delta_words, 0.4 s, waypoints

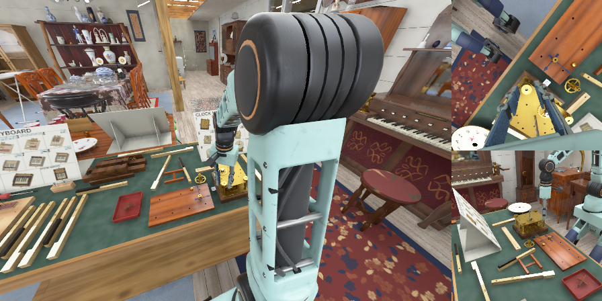R -7 484 449, -1 100 1, -95 -1 30, 39. Base. Camera 602, 0 58 81, 100 0 0

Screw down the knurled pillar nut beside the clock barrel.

R right 1 up 1 ccw 29 B499500500
